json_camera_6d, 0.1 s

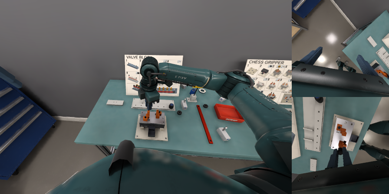R 13 47 488, 0 71 70, 39 65 -66, 15. L -460 -21 286, -13 52 84, 87 -35 35, 110. Base. Head -10 45. Camera 1397, 0 -71 -71
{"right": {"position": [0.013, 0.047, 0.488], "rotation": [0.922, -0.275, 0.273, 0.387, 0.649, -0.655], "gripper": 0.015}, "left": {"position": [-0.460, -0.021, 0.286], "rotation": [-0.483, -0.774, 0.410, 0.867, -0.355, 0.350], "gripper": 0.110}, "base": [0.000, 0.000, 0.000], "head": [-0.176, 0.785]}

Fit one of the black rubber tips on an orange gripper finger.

{"right": {"position": [0.014, 0.049, 0.489], "rotation": [0.925, -0.269, 0.267, 0.379, 0.651, -0.658], "gripper": 0.000}, "left": {"position": [-0.459, -0.021, 0.286], "rotation": [-0.483, -0.774, 0.411, 0.867, -0.355, 0.350], "gripper": 0.110}, "base": [0.000, 0.000, 0.000], "head": [-0.175, 0.785]}
